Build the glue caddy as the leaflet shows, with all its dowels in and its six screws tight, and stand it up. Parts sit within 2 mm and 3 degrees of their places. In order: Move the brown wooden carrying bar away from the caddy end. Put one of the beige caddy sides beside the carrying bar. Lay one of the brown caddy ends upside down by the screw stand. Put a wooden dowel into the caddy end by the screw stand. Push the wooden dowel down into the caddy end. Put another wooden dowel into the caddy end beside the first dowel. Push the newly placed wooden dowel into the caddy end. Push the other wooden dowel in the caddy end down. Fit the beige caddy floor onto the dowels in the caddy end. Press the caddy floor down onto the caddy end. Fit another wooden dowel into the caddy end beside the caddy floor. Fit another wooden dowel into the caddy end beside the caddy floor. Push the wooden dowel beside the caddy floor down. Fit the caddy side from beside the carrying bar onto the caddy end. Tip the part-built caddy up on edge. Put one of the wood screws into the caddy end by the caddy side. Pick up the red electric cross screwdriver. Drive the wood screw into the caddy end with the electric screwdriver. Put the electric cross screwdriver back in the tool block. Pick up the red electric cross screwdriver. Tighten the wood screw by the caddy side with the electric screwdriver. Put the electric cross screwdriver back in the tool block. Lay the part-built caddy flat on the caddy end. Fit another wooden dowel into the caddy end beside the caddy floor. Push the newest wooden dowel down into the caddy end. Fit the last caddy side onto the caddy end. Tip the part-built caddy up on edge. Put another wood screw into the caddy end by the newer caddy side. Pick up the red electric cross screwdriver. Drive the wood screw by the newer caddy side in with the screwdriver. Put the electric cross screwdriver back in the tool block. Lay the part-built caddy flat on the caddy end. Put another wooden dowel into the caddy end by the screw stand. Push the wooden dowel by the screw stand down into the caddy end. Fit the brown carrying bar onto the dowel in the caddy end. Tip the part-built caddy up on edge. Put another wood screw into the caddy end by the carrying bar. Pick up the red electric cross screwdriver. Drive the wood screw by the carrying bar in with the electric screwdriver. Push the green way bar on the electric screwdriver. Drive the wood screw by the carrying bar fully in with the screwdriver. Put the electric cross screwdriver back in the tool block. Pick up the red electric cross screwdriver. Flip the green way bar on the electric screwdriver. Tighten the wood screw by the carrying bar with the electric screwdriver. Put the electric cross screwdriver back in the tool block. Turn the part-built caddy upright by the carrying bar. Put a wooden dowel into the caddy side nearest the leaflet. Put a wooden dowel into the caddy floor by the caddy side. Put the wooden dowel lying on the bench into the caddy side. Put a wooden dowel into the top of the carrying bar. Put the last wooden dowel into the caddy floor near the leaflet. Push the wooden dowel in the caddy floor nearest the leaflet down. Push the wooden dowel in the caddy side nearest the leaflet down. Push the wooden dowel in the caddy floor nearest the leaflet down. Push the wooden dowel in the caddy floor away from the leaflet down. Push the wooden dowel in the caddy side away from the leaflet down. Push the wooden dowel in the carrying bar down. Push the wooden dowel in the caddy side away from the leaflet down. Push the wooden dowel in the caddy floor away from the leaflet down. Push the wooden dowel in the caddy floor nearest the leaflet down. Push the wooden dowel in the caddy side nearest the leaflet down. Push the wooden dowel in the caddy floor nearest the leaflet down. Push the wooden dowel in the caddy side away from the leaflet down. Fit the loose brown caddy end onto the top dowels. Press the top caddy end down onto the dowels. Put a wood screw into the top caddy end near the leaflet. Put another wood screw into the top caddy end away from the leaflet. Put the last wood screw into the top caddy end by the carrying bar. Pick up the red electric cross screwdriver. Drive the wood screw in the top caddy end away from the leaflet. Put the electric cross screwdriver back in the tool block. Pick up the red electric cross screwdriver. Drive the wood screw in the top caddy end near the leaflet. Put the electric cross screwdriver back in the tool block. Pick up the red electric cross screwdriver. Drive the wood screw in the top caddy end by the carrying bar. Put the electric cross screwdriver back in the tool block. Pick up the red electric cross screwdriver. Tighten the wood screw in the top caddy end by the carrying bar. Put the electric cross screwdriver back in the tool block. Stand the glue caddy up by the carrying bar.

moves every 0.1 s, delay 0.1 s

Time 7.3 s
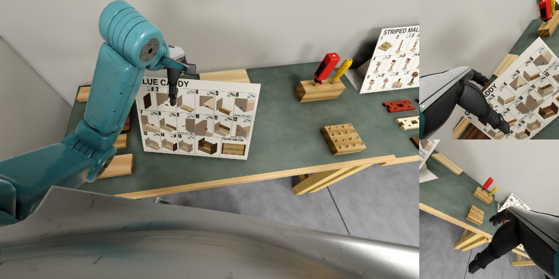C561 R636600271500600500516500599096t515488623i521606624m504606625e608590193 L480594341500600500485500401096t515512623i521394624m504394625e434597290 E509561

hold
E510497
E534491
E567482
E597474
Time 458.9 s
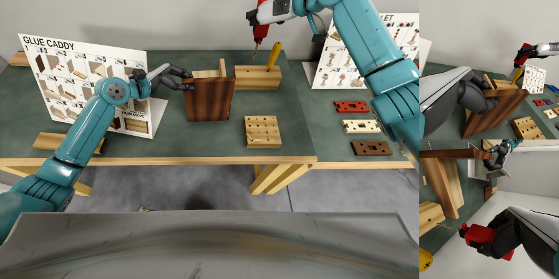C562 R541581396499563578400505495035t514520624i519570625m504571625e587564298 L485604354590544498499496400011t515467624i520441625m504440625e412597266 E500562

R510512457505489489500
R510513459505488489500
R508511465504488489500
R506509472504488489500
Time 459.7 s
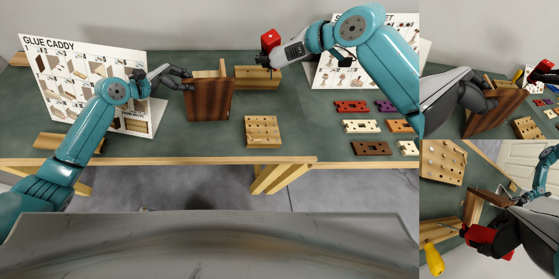C562 R545589370490553585415539466035t514520624i519570625m504571626e606570282 L485604354590544498499496400011t515467624i520441625m504440625e412597266 E500562

R498505488505489489500t503548478i501468487m501482492
R498506488505488489500
R498507488504488489500
R498506489504489489500t507547479i495472489m499479491
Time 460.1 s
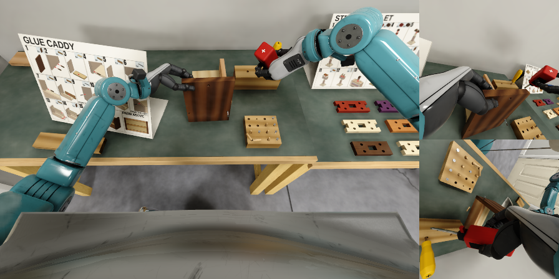C562 R544592364483548586431557455034t508521624i526568625m506573626e609568281 L485604354590544498499496400011t515467624i520441625m504440625e412597266 E500562

R498506488505489489500t511547479i494474490m498478491
R498506488505489489500i496472489
R499506487505489488500t512547479i499469488
R499506488505489488500
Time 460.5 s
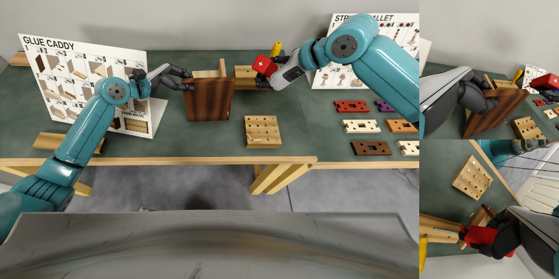C562 R543595359478546586448569450035t511521624i523570625m504572625e610568280 L485604354590544498499496400011t515467624i520441625m504440625e412597266 E500562

R498506488504489489500t510547478i497470488m500480492
R497506488504489489500
R498506488505488489500t509548478i493473489m500479492
R498507488505488489500t510549478i488478492
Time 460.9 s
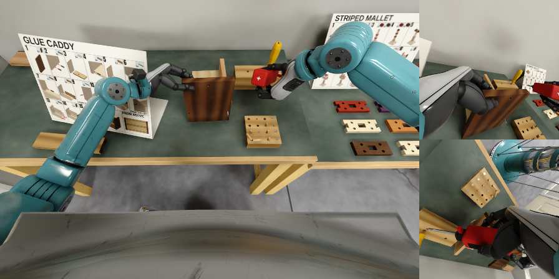C562 R542598353470544585472581448034t512519624i531566625m504572625e612566279 L485604354590544498499496400011t515467624i520441625m504440625e412597266 E500562

R498507489504489489500t511550477i489477491
R497507489504489489500t511549478i493472489
R498506489505489489500t508547478i495469487m501480492
R498506488505489489500
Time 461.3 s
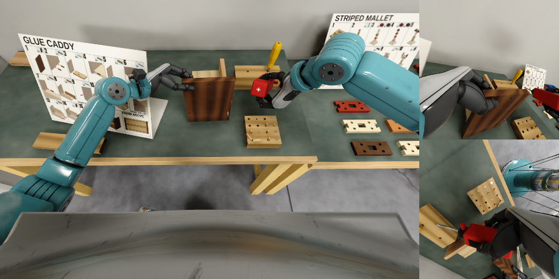C562 R541600348464544582492587451035t517521624i525570626m503571625e612566278 L485604354590544498499496400011t515467624i520441625m504440625e412597266 E500562

R497508487505489489500
R497510485505489488500
R496513483505489488500
R494515482504489489500
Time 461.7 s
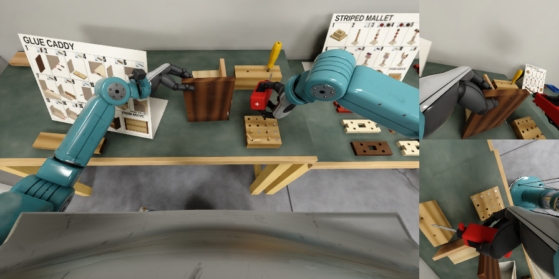C562 R539605341457544579518590459035t517520624i530569625m503571625e612567277 L485604354590544498499496400011t515467624i520441625m504440625e412597266 E500562

R494515481504488489500
R496513482504489490500t507548478i490469487
R498508488503494494500
R499503496501498498500
